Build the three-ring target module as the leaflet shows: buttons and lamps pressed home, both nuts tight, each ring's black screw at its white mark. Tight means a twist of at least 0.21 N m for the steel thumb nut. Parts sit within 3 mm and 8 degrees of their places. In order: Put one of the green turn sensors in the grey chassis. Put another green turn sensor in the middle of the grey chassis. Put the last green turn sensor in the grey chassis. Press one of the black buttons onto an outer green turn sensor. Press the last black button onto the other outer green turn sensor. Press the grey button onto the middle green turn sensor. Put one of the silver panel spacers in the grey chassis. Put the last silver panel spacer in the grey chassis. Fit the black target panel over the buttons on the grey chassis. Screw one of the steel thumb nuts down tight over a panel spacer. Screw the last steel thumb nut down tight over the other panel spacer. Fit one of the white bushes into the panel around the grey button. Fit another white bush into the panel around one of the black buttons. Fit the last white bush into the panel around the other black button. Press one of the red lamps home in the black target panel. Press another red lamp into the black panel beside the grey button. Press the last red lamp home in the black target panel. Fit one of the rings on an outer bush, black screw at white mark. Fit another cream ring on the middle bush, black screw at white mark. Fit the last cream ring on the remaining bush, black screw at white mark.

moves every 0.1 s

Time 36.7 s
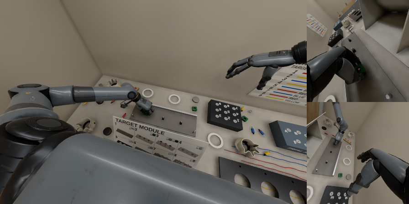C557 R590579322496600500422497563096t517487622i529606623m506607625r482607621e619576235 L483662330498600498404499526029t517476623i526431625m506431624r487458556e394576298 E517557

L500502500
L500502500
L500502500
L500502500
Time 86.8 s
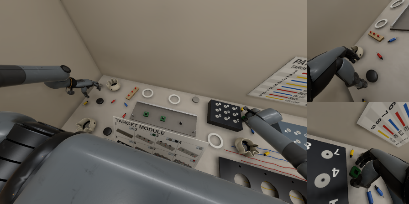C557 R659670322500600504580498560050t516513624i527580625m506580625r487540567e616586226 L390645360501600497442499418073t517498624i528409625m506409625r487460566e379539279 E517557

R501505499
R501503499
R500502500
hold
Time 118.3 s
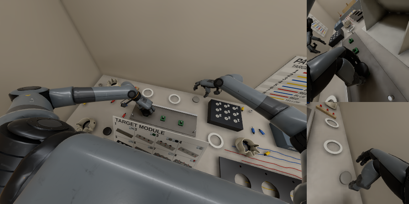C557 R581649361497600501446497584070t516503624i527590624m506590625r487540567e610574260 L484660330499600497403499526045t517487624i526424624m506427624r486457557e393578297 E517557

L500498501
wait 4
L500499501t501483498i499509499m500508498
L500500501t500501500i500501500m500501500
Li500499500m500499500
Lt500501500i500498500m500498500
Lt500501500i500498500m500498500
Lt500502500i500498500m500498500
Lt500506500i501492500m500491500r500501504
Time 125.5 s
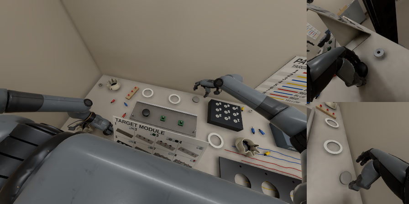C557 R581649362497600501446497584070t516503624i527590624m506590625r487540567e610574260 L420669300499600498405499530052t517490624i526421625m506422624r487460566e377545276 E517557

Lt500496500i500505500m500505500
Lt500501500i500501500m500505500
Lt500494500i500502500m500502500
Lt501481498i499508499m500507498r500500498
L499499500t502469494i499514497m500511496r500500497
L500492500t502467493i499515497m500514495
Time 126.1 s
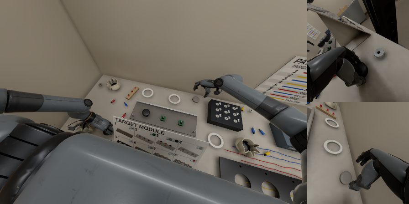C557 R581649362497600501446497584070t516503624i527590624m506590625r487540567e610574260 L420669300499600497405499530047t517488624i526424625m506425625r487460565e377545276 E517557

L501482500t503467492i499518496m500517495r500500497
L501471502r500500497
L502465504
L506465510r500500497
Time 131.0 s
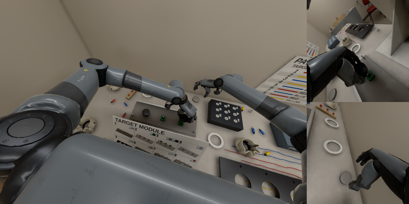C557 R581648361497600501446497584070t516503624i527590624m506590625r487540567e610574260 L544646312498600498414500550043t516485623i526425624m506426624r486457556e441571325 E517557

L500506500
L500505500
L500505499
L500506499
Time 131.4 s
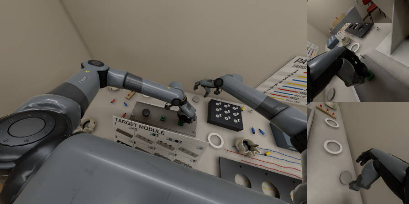C557 R581648361497600501446497584070t516503624i527590624m506590625r487540567e610574260 L544649312498600498414500550043t516485623i526425624m506426624r486457556e441572324 E517557

L500506500t504469493
L500505501
L500505501
L500505500501500500500
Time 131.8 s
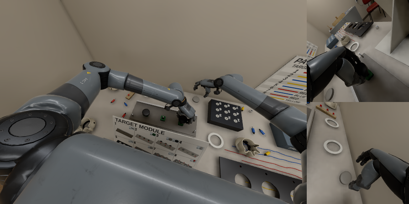C557 R581648361497600501446497584070t516503624i527590624m506590625r487540567e610574260 L544651312498600498414499550043t516485623i526426624m506427624r486457556e442574324 E517557

L500505500
L500505499
L500505500
L500506500
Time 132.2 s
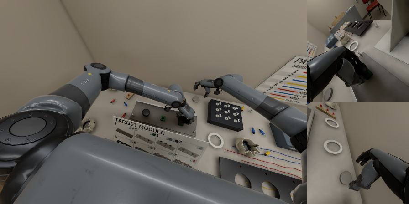C557 R581648362497600501446497584070t516503624i527590624m506590625r487540567e610574260 L544653312498600499414499550043t516485623i526426624m506427624r486457556e442575324 E517557

L499506500
L499505500
L500505500
L500505500
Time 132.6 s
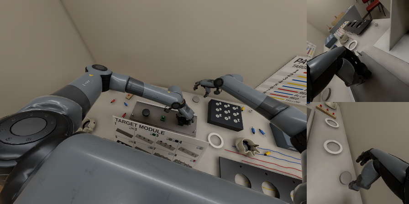C557 R581648361497600501446497584070t516503624i527590624m506590625r487540567e610574260 L544656312498600498414499550043t516485623i526426624m506427624r486457556e443576323 E517557

L500505500
L500504500
L500503500
L500502500
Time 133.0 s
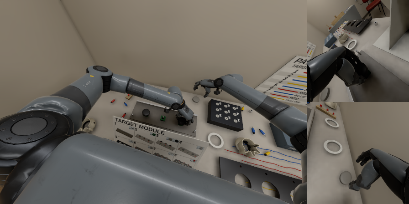C557 R581648361497600501446497584070t516503624i527590624m506590625r487540567e610574260 L544658312498600499414499550043t516485623i526426624m506427624r486457556e443577323 E517557

hold
L500501499
hold
L500502499
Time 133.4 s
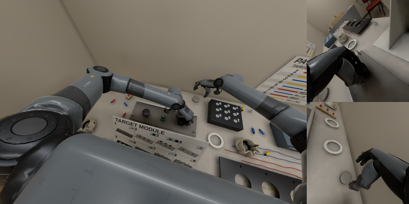C557 R581648362497600501446497584070t516503624i527590624m506590625r487540567e610574260 L544658312498600499414499550043t516485623i526426624m506427624r486457556e443578323 E517557

L500502500
hold
L500502500
L500500500
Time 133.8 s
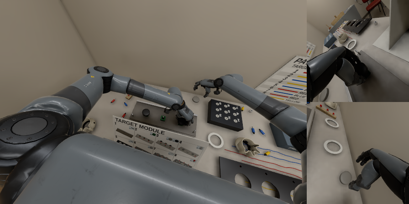C557 R581648362497600501446497584070t516503624i527590624m506590625r487540567e610574260 L544659312498600499414499550043t517485624i526426624m506427624r486457556e443578323 E517557

hold
L500499501
hold
hold
hold
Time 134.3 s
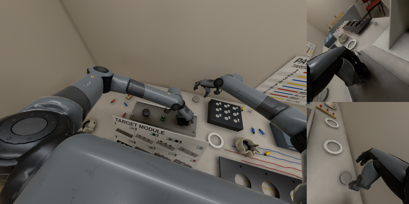C557 R581648362497600501446497584070t516503624i527590624m506590625r487540567e610574260 L544659312498600498414499550043t517485624i526426624m506427624r486457556e443578323 E517557

hold
L499501501
L499503501
L500504501
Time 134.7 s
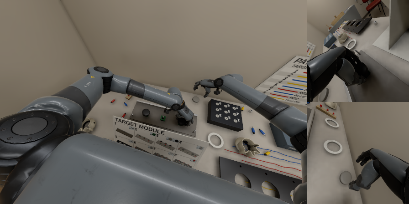C557 R581648362497600501446497584070t516503624i527590624m506590625r487540567e610574260 L544659312498600498414499550042t517485624i526426624m506427624r486457556e443578323 E517557

L500505501
L499504501
L499503501
L499503501
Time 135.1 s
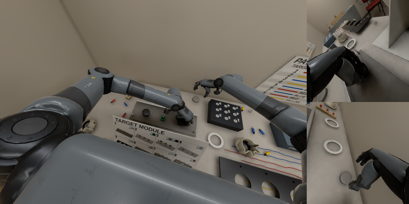C557 R581648362497600501446497584070t516503624i527590624m506590625r487540567e610574260 L544660312498600499414499551042t517485624i526426624m506427624r486457556e444579322 E517557

L499504501
L499505500
L499505500500500501500
hold
L499504500499500502500
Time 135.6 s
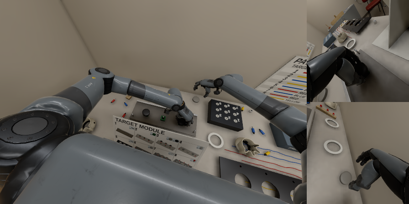C557 R581648362497600501446497584070t516503624i527590624m506590625r487540567e610574260 L545661312498600499414499551042t517485624i526426624m506427624r486457556e444579322 E517557

hold
L499504500
L500500500500500500500
hold
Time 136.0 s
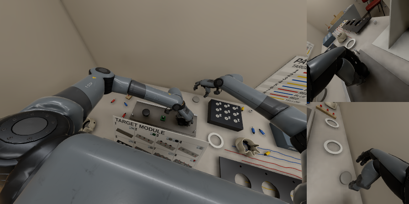C557 R581648362497600501446497584070t516503624i527590624m506590625r487540567e610574260 L544660312497600498414499551042t517485624i526426624m506427624r486457556e445579322 E517557

hold
hold
hold
hold
L500500501
L500499500
hold
L500499500
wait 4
Lt502484498i500508499m500508498
Lt500499500i500501500m500501500
Lt500501500i500499500m500499500
Lt500501500i500498500m500498500
Lt500501500i500498500m500498500
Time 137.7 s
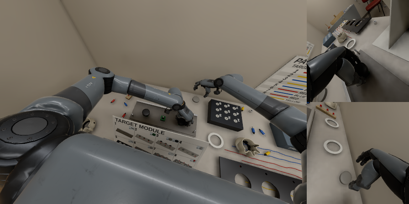C557 R581648361497600501446497584070t516503624i527590624m506590625r487540567e610574260 L544660312497600498414498551048t517488624i526423625m506425625r486457556e444579322 E517557

Lt500502500i500498500m500498500
L500500500t500506500i501492500m500491500r500502504
Lt500510500i501487500m500486500r500503506
Lt500507500i501490500r500502507
Lr500501506
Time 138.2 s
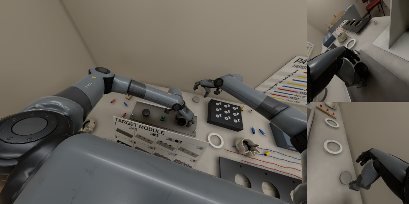C557 R581648361497600501446497584070t516503624i527590624m506590625r487540567e610574260 L544660312497600498414498551065t517495624i527413625m506414625r487459561e444579322 E517557

L500498500r500500504
L499490500i500499500r500500503
L497480501
L492472503500499500500
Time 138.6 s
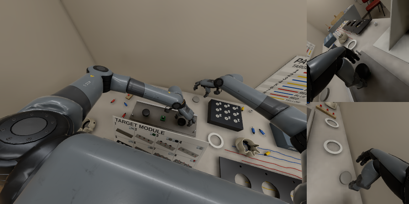C557 R581648361496600501446497584070t516503624i527590624m506590625r487540567e609574260 L544656312497600498414498551070t517497624i527411625m506410625r487460566e443577323 E517557

L485470505500498500500t500499500
L475477509500498500500
L466485512500497500500
L458492514499495500500e461484495
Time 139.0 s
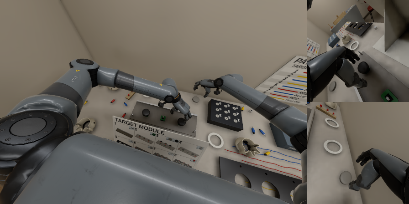C557 R581648362496600501446497584070t516503624i527590624m506590625r487540567e609574260 L536646315497600499412498548070t517496624i527410625m506410625r487460566e430570323 E517557

L454496516499495500500
L454497516500495500500
L456497514500495500500
L455497514500495501500
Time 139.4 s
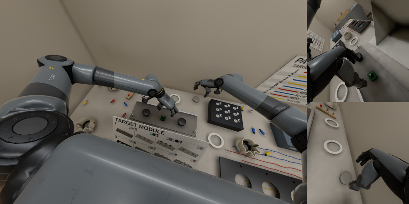C557 R581648361497600501446497584070t516503624i527590624m506590625r487540567e610574260 L514643323498600498408499540070t517496624i527410625m506410625r487460566e413563318 E517557

L454497514500495501500
L454496515500495500500e470481481
L455496514499495500500
L455496515499495501500
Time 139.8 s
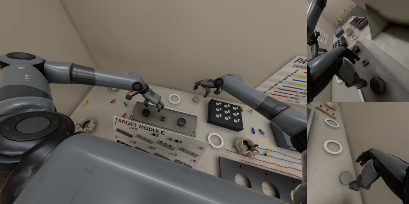C557 R581648362496600501446497584070t516503624i527590624m506590625r487540567e610574260 L493642329499600498405499533070t517496624i527410625m506410625r487460566e399556310 E517557

L454497516500495501500
L454498515500495500500
L454498513500494500500
L454497512500492500500
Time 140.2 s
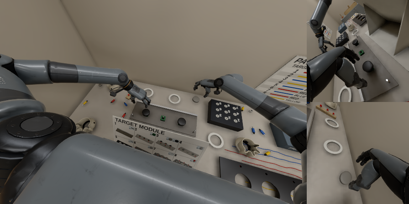C557 R581648361496600501446497584070t516503624i527590624m506590625r487540567e610574260 L475641335499600498403500526070t517496624i527410625m506410625r487460566e389549300 E517557

L454498510499492501500
L454499509499492501500
L454500510500492500500
L454500511500492500500
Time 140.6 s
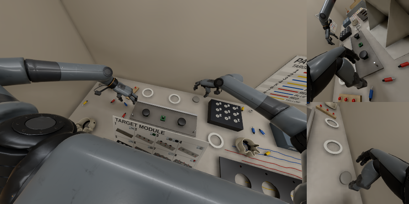C557 R581648362496600501446497584070t516503624i527590624m506590625r487540567e610574260 L452640340499600498401500512070t517496624i527410625m506410625r487460566e384542291 E517557

L452499512500492501500
L452499511500492501500
L454500510500492500500
L459500509500492500500
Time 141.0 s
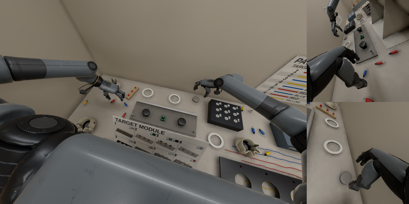C557 R581648362496600501446497584070t516503624i527590624m506590625r487540567e610574260 L432639345499600498400499500070t517496624i527410625m506410625r487460566e382538285 E517557

L465500508499494500500
L475500507499496500500
L485501505500497501500
L493500503
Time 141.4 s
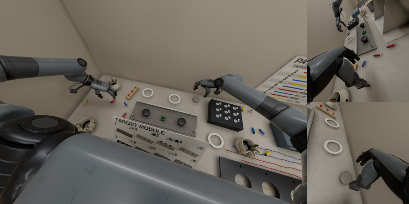C557 R581648361497600501446497584070t516503624i527590624m506590625r487540567e610574260 L420640348500600497400499492070t517496624i527410625m506410625r487460566e381537284 E517557

hold
L500500500500500500500
hold
R500501500i500499500
R500506500500499500500t501505500i500497500m500498500
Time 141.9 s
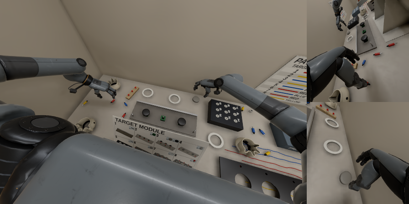C557 R581648362497600501446497584070t516503624i527590624m506590625r487540567e610574260 L419640348499600497400499492070t517496624i527410625m506410625r487460566e381537284 E517557

R500512500500498500500t500502500i500499500
R501519501500497500500t501505500i500497500m500497500
R501524501500496500500t500499500i500500501m500499500
R501524500500496500500m500501500
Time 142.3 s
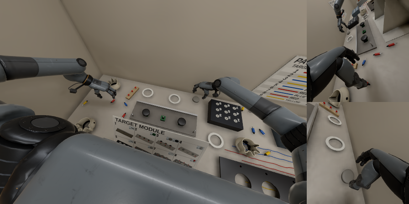C557 R581655362497600501443497582064t517507624i527587624m506588625r487540567e606578262 L419640348499600497400499492070t517496624i527410625m506410625r487460566e381537284 E517557

R500519500500497500500i500501500m500501500
R500513500500498500500
R500509499
hold
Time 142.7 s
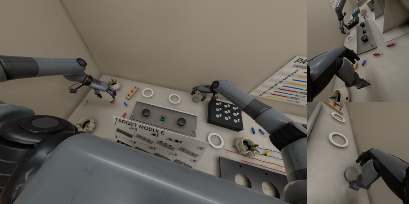C557 R581663362496600501439497580066t517506624i527588625m506588625r487540567e603582263 L419640348499600497400499492070t517496624i527410625m506410625r487460566e381537284 E517557

R500501500
hold
R499500500500499500500
hold
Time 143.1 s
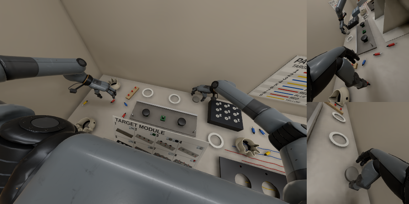C557 R581663362496600501439497579066t517505624i527588625m506588625r487540567e603582264 L419640348499600497400499492070t517496624i527410625m506410625r487460566e381537284 E517557

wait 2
R501501500
R501502500
R500504499
R500505499
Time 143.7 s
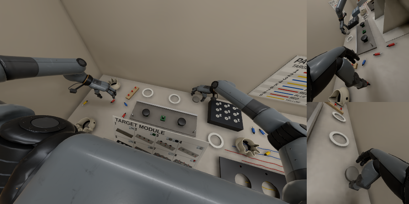C557 R581664362496600501439497579066t517505624i527588625m506588625r487540567e602583264 L419640348499600497400499492070t517496624i527410625m506410625r487460566e381537284 E517557

R501506500
R501505500
R500506499
R499506500
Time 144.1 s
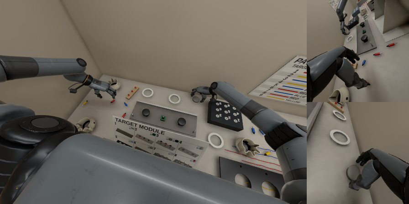C557 R582666361496600501439497579066t517505624i527588625m506588625r487540567e601584264 L419640348499600497400499492070t517496624i527410625m506410625r487460566e381537284 E517557

R500506500
R501505499500501499500
R500504499
R500503500500500500500
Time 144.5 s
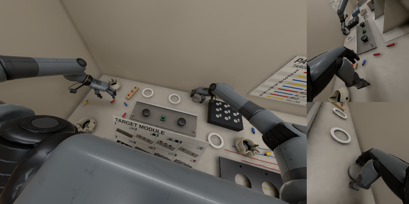C557 R582669361497600501439498580066t517505624i527588625m506588625r487540567e600585264 L419640348499600497400499492070t517496624i527410625m506410625r487460566e381537284 E517557

R500502500
hold
hold
hold
Rt500505500i500495500m500495500
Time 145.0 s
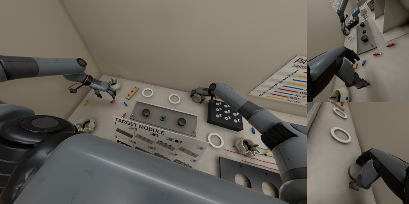C557 R582670361497600501439497579066t517505624i527588625m506588625r487540567e600585265 L419640348499600497400499492070t517496624i527410625m506410625r487460566e381537284 E517557

hold
Ri500495500m500495500
Rt500504500i500495500m500495500
Rt500504500i500495500m500495500
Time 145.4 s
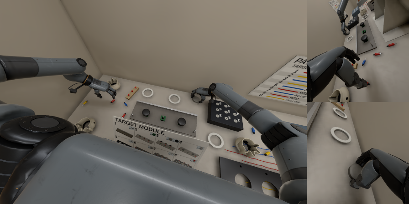C557 R582670361497600501439497579054t517511624i527581625m506581625r487540567e600585265 L419640348499600497400499492070t517496624i527410625m506410625r487460566e381537284 E517557

Rt500504500i500495500m500495500
Rt500504500i500495500m500495500
Rt500499500i500501500m500495500
Rt500505500i500498500m500498500
Rt501518498i499492499m500494498r500500498
Rt502530494i499486498m500488496r500500497
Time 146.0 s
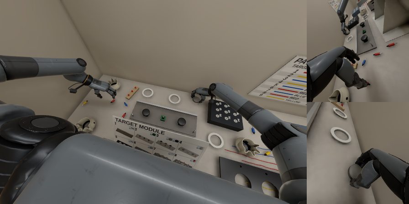C557 R582670361497600501439497579048t517513624i526578625m506577625r487540566e600585265 L419640348499600497400499492070t517496624i527410625m506410625r487460566e381537284 E517557

Rt503532492i499485497m500486495
Rt503532492i499482497m500483495r500500497
Rr500500497
hold
